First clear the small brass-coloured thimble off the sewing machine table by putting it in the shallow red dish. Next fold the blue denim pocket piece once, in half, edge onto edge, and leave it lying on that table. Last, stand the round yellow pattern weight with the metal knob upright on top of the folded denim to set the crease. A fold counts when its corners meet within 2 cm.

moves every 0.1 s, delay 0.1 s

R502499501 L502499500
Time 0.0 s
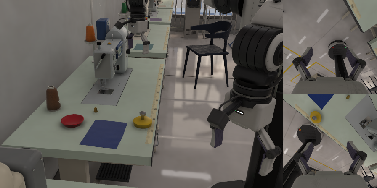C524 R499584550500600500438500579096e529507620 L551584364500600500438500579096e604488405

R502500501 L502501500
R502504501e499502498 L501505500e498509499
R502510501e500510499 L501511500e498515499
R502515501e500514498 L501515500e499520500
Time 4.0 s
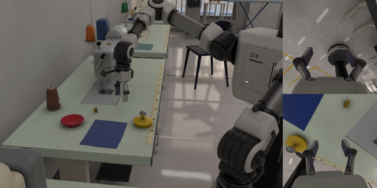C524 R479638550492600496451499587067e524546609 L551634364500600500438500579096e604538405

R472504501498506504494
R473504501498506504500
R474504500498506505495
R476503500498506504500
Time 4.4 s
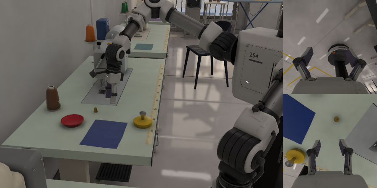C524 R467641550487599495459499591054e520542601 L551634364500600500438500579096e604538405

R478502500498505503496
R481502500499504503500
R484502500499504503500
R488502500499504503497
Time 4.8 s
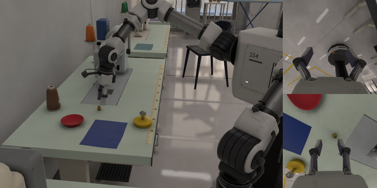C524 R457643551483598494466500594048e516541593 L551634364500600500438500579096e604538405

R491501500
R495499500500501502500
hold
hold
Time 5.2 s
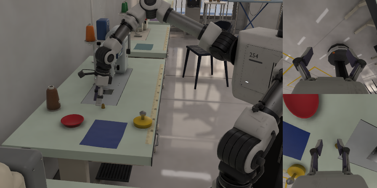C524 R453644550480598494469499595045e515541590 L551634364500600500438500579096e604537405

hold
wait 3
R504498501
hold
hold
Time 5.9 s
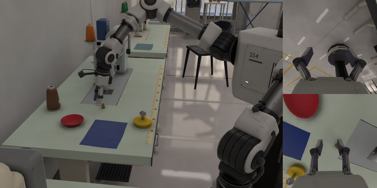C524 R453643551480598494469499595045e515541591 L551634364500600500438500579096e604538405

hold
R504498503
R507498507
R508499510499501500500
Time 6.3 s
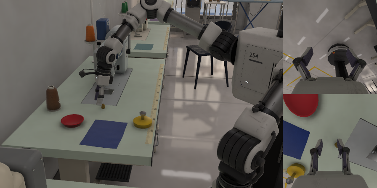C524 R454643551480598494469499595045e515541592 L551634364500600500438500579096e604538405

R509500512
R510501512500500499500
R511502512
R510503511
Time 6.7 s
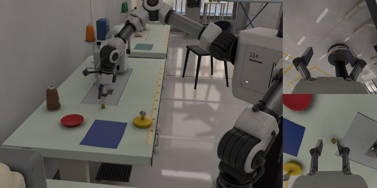C524 R458644556480598493469501595045e518545601 L551634364500600500438500579096e604538405

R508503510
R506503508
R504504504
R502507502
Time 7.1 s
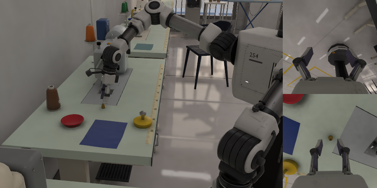C524 R460646560480598493469500595045e521551608 L551634364500600500438500579096e604538405

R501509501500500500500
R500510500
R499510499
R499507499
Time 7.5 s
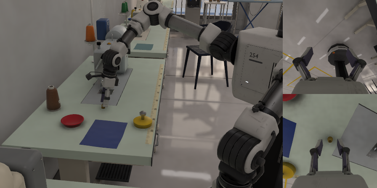C524 R459651560481598493469501595045e519551606 L551634364500600500438500579096e604538405

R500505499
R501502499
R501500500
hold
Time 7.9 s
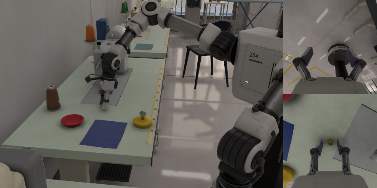C524 R459653559481598493469501595045e517551603 L551634364500600500438500579096e604538405

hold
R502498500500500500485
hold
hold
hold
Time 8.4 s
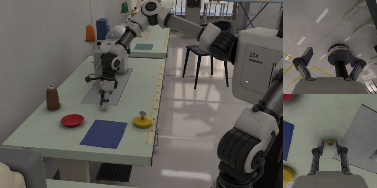C524 R459653559481598493469501595029e517551603 L551634364500600500438500579096e604538405

R502499501500500500488
hold
hold
R502498500
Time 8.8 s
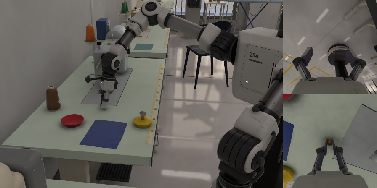C524 R459653560481598493469501595018e517551603 L551634364500600500438500579096e604538405

R502498500500500500492
hold
R502498500500500501493
hold
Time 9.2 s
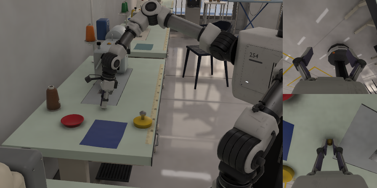C524 R459653560481598493469501595016e517551603 L551634364500600500438500579096e604538405

hold
hold
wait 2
R501494500
R501488499
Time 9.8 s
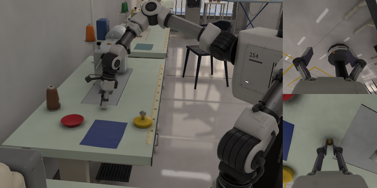C524 R459653559480598493469501595016e518551603 L551634364500600500438500579096e604538405

R500484497
R499483496
R497483494
R495484492
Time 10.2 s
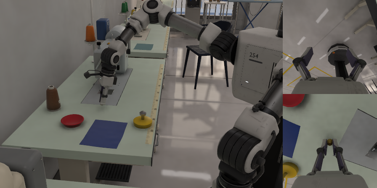C524 R458647558480598493469501595016e519549603 L551634364500600500438500579096e604538405

R493487489
R491489486
R487489482
R484490479
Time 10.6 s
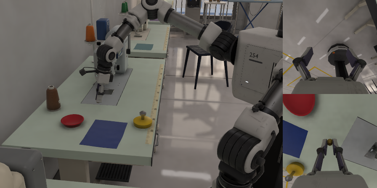C524 R453642553481598493469500595016e517542595 L551634364500600500438500579096e604538405

R484492476
R483494474
R483495474
R483497475
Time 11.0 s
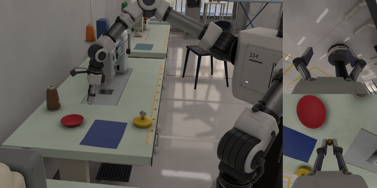C524 R445639542481598494469500595016e512538578 L551634364500600500438500579096e604538405

R483499476
R483501477
R484503479
R486504481
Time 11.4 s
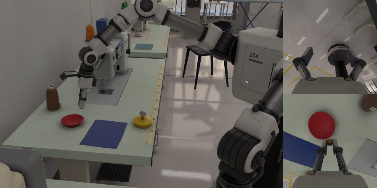C524 R437640532481598494469500595016e508540562 L551634364500600500438500579096e604537406

R488505483
R491505486
R494507490
R496509493
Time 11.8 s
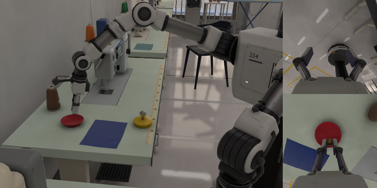C524 R432643525481598493469500595016e506545551 L551634364500600500438500579096e604537406

R497510495
R498509497
R500505499
hold
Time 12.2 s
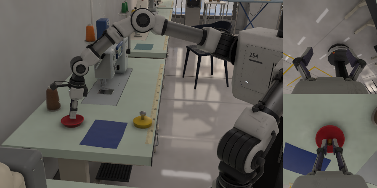C524 R430647523480598493469501595016e505550547 L551634364500600500438500579096e604537406

hold
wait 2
R501501500
R501503500
R501504500
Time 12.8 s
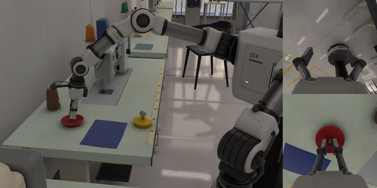C524 R430648523480598493469501595016e504551547 L551634364500600500438500579096e604537406

R501505500
R501508500
R501511500
R501513500
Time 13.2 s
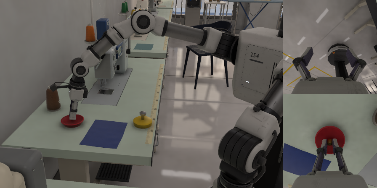C524 R430648523480598493469500595016e504552547 L551634364500600500438500579096e604537406

R501515500
hold
L498500501
hold
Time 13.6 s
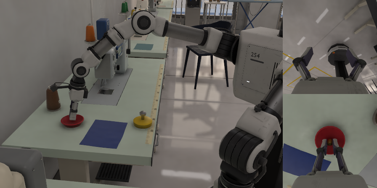C524 R430649523479598493469500595016e504553546 L552634364500600500438500579096e604538405

hold
R502513501500500498515
R502513501500500498503
R501512501500500499514
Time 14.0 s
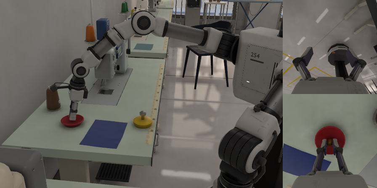C524 R430649523479598493469500595019e504553546 L551634364500600500438500579096e604538405

L500499500
R501512501
hold
hold
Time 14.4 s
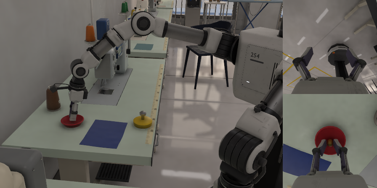C524 R430649522480598493469500595031e504554546 L551634364500600500438500579096e604538405

hold
R501507501
R501502501
R501497501
R501491501 L501499501
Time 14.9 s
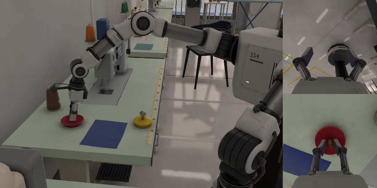C524 R430649522481598493469500595030e504553546 L551634364500600500438500579096e604538405

R502484501
R503479501
R504478501
R504480501
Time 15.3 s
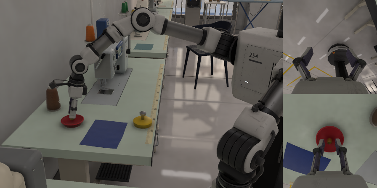C524 R430644523480598493469501595033e505549548 L551634364500600500438500579096e604537406

R506486498500502499500
R508492494500503499500
R512494488501504498500
R516495483501506497500
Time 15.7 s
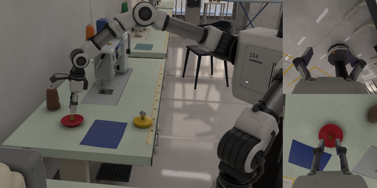C524 R432638522481598493471501596033e506544549 L551634364500600500438500579096e604537406

R520496479501508497500
R523497476501509496500
R524497474501509496500
R523497474500510496500
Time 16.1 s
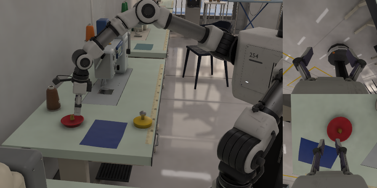C524 R439637513485599497482501598033e509541542 L551634364500600500438500579096e604537406

R522498476500509496500
R520499478500508496500
R519501480500507496500
R518503480500507496500
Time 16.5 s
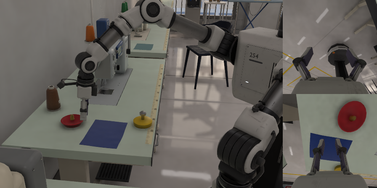C524 R448637502490600499495500600033e512538534 L551634364500600500438500579096e604537406

R517506481500506497500
R517507483499506497500
R516507484499506497500
R515507485499505498500
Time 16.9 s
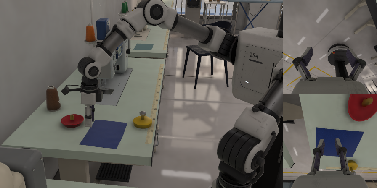C524 R455639494495600500505500600033e514539526 L551634364500600500438500579096e604537406

R514508486500505498500
R512508488500505498500
R510508489499504498500
R509508490499503498500
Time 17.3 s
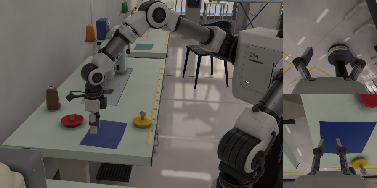C524 R460643488498600500513500599033e515540521 L551634364500600500438500579096e604537406

R508507492499503499500
R506504494500502499500
R504502497
R502500499
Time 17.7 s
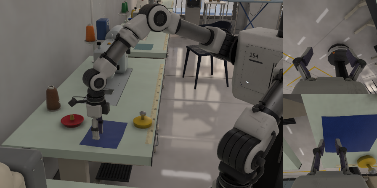C524 R463646484500600500517500598033e516542517 L551634364500600500438500579096e604537406

hold
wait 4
R500499501
hold
hold
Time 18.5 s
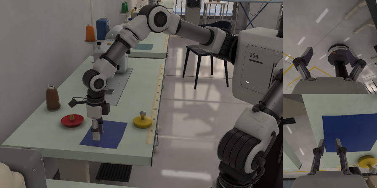C524 R463646484500600500517500598033e516543517 L551634364500600500438500579096e604537406

hold
R502501500
R502503500
R502504500
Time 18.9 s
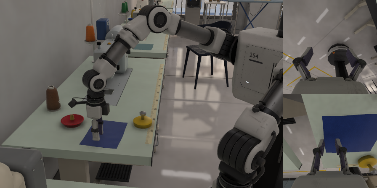C524 R463647484501600500517500598033e516543517 L551634364500600500438500579096e604537406

R502505500
R502506501
R502507501
R503508501
